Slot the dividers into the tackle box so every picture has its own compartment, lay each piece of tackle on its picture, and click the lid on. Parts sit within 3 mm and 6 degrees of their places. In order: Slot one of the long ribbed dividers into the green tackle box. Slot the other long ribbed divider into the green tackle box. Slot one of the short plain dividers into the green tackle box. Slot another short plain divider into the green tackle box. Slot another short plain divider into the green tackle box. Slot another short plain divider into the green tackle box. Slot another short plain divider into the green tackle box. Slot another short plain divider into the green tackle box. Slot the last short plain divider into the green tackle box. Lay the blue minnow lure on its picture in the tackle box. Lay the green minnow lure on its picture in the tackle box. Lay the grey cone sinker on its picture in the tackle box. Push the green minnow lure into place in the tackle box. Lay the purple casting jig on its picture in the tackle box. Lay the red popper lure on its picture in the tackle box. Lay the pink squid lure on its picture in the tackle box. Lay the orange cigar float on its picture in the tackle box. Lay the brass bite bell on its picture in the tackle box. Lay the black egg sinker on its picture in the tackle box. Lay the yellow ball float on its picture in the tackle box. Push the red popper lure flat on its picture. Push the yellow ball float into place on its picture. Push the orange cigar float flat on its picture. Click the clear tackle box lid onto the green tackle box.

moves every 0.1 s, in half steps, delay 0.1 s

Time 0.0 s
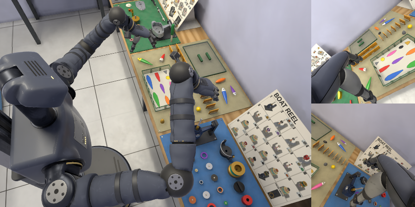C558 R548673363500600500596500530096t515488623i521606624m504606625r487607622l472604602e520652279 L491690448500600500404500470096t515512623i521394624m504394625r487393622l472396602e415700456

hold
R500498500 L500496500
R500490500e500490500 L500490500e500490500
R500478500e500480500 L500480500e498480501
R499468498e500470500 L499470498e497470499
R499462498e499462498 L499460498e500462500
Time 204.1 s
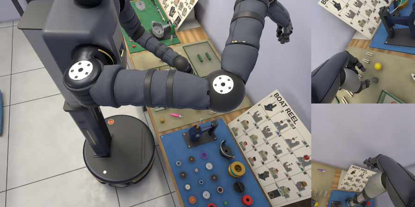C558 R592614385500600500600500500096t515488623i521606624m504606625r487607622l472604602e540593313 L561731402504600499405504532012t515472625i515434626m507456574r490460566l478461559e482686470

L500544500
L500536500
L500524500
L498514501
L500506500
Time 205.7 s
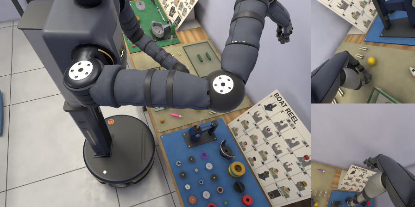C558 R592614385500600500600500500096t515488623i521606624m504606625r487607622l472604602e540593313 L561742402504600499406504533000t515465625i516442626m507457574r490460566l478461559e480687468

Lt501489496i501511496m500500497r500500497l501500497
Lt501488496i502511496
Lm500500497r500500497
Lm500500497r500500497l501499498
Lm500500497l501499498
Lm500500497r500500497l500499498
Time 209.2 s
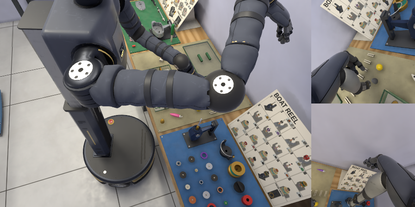C558 R592614385500600500600500500096t515488623i521606624m504606625r487607622l472604602e540593313 L560726402504600499406504533018t515476625i515430625m506457574r490460566l479461560e482686471

Lt500517502i499480502
Lt500529500i500472499
Lt501530497i501472496
hold
hold
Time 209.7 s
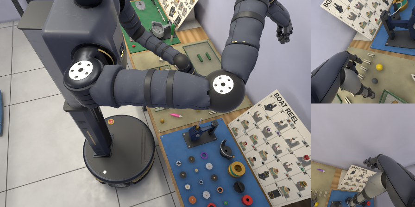C558 R592614385500600500600500500096t515488623i521606624m504606625r487607622l472604602e540593313 L560726402504600499406504533063t515506625i515399625m506457574r490460566l479461560e482686471

hold
hold
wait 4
L500500500500492500500t500491501i500510502
L501502502500480500500t500485501i500518498
L501502502500468500500t500484498i500517496
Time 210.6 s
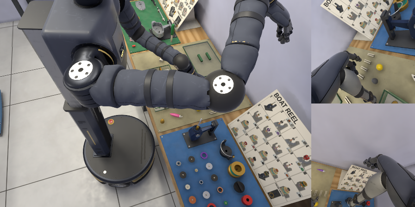C558 R592614385500600500600500500096t515488623i521606624m504606625r487607622l472604602e540593313 L561726402504600499405504530069t515510623i515396624m506457574r490460566l479461560e482686470

L501504504500456500500t500487493i500514488
L500506506500444500500t500487484i501512485e482518442
L500508506500436500500t500490485i501511488e504510449
L501510504503432501500t501489489i501510494e525502458
L503510503503430501500t500494497i499499500e524502446
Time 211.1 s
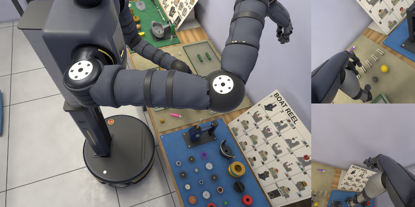C558 R592614385500600500600500500096t515488623i521606624m504606625r487607622l472604602e540593313 L561727403503600500401503487031t516486611i516423609m506457574r490460566l479461560e478690458

L504508505502430499500t501492498i501505498m500500498r500500499l500500499e512504429
L501508504500432500500t500498500i500504500m500499500r500499500l501500500e505504423
L499508503500440500500t501498499m500500501l501500500e508500431
L501506502500452500500t500499500m500500501r500500501l500500501e518494452
L501504502503466501500t500498500e522492474
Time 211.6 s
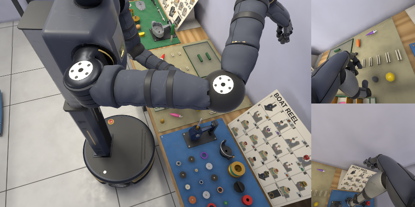C558 R592614385500600500600500500096t515488623i521606624m504606625r487607622l472604602e540593313 L561730404503600501427503432020t517478607i517430608m506456574r490460566l479461560e482691441

L501502502503478501500t500497499i501504498m500500499r500500499l500500499
L500502500500490500500t501490496i502511495m500500497r500500497l500500497e509496496
Lt500499500i500499500m501500500r499500500l500500499
Lt500502501m500500501r500500501l500500501
hold
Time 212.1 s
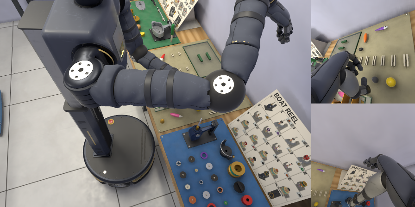C558 R592614385500600500600500500096t515488623i521606624m504606625r487607622l472604602e540593313 L561731404502600503440503420009t517471604i518437605m506457572r490460564l479461558e485689438

L500502500
L500514500
L500526500
L498538501
L497546499e507500506
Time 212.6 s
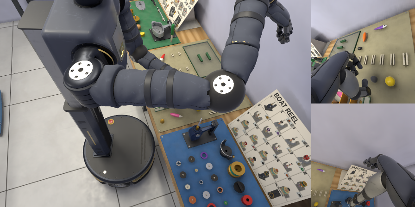C558 R592614385500600500600500500096t515488623i521606624m504606625r487607622l472604602e540593313 L561735404502600503440503420017t517476606i517431608m506457574r490460566l479461560e485689438

L497550499e515498511
L501548502500500500500e511496507
L501542502e504498499
L500532500
L500522500
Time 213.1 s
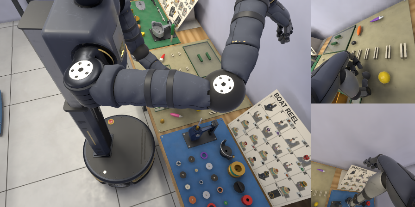C558 R592614385500600500600500500096t515488623i521606624m504606625r487607622l472604602e540593313 L561747404502600503440503420017t517476606i517431608m506457574r490460566l479461560e487689438

L500512500
L500506500
hold
hold
Lt501496500i501505500
hold
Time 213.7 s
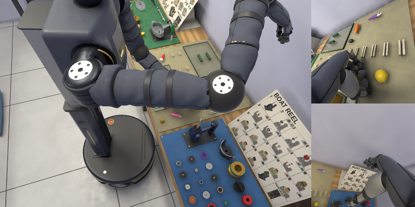C558 R592614385500600500600500500096t515488623i521606624m504606625r487607622l472604602e540593313 L561749404502600502440503420017t517475606i517431608m506457574r490460566l479461560e487689438

hold
Li500505500
Lt500497501
Li500505501
Lt500496500i500505500
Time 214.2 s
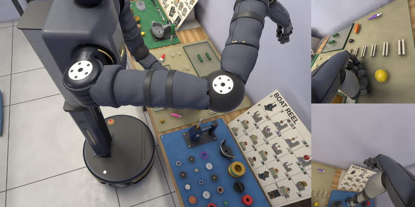C558 R592614385500600500600500500096t515488623i521606624m504606625r487607622l472604602e540593313 L561749404502600502440503420010t517472606i518437608m506457574r490460566l479461560e487689438

Lt501496500i501505500
Lt501500500i500501500
Lt501498499i501503498m500500499r500500499l500500499
Lt501495498i501505497m500500497r500500497l500500497
Lt501494498i501506497l501500497
Li501507497m500500497r500500497
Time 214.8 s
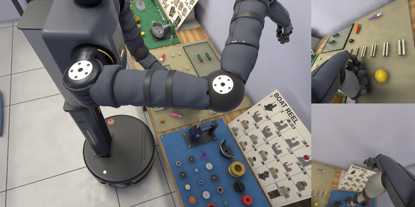C558 R592614385500600500600500500096t515488623i521606624m504606625r487607622l472604602e540593313 L561749404502600502440503420008t517470606i518438608m506457572r490460564l478461558e487689438

L501502502m500500497r500500497l501499497
L501500502m500500497
L501498502m500500497r500500497
L501494502t500495497m500500497r500500497l500500498
L500490500
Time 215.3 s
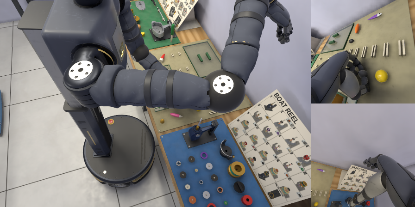C558 R592614385500600500600500500096t515488623i521606624m504606625r487607622l472604602e540593313 L561748404502600502440503420008t518470607i518438608m506456567r490460560l479460554e487689438

L498484501m500500497r500499497l500500498
L498480501
L500476500
L500480500m500499498r499499499l500499499
hold
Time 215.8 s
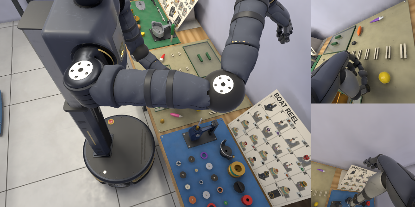C558 R592614385500600500600500500096t515488623i521606624m504606625r487607622l472604602e540593313 L561744404502600502440503420008t518470607i518438608m506456564r490459557l479460552e486689439

hold
Lm500499499r500499499l500499499
L500498500
L500490500
L500476500
L497456503
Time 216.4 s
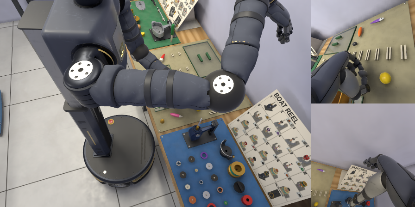C558 R592614385500600500600500500096t515488623i521606624m504606625r487607622l472604602e540593313 L561742404502600502440503420008t518470607i518438608m506455562r490458556l478458551e486689439

L495436508
L479434529e492504535
L455446562e469508565
L435464589e445510587
L429480600e433504594
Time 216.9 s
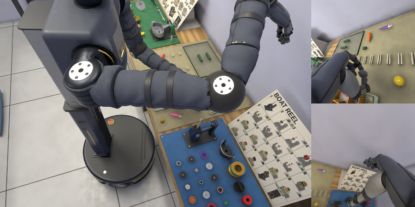C558 R592614385500600500600500500096t515488623i521606624m504606625r487607622l472604602e540593313 L556728411502600503440503420008t518470607i518438609m506455562r490458556l478458551e483690447

L427492600
L428496598
L428500598
L429502600e422462598
L434502591e430454593
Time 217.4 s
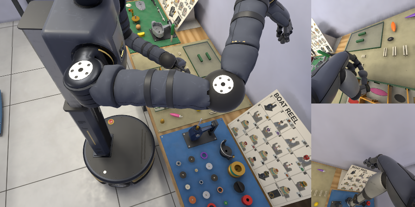C558 R592614385500600500600500500096t515488623i521606624m504606625r487607622l472604602e540593313 L537725438502600502440503420008t518470607i518438609m506455562r490458556l478458551e463688472

L444502577500502500500
L457502557
L472502539
L484500521503500501500
L495500508
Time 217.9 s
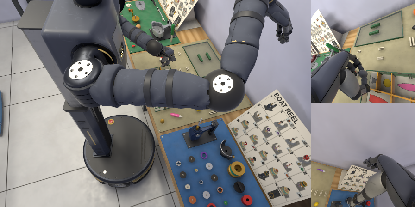C558 R592614385500600500600500500096t515488623i521606624m504606625r487607622l472604602e540593313 L524726456502600502439503421008t518470607i518438609m506455562r490458556l478458551e448677491

hold
hold
hold
L497514499
L497528499
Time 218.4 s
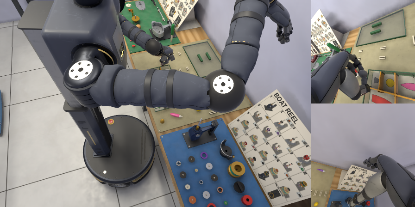C558 R592614385500600500600500500096t515488623i521606624m504606625r487607622l472604602e540593313 L523726457502600503439503421008t518470607i518438609m506455562r490458556l478458551e447676491

L498542501
L498548501499498498500
L498544501
L500534500e503502497
L500522500
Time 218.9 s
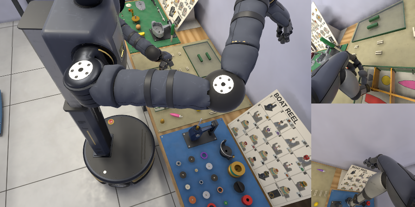C558 R592614385500600500600500500096t515488623i521606624m504606625r487607622l472604602e540593313 L522737457502600503440503420008t518470607i518438609m506455562r490458556l478458551e446678489

L500514500
hold
hold
hold
L500500500t499498498i500504498
Lt499500500i500501500
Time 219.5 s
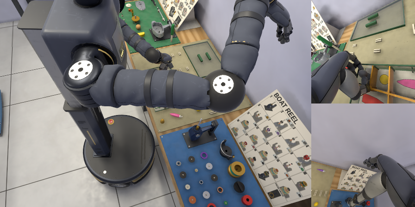C558 R592614385500600500600500500096t515488623i521606624m504606625r487607622l472604602e540593313 L522740457502600503440503420008t518470607i518438609m506455562r490458556l478458551e446678489

Lt500502500i500498500
Lt500504501i500497500
Lt500504500i499495500m500500501
Lt500501500m500501505r500502503l500501501
Lt500500499i500498499m500501506r500502506l501503503
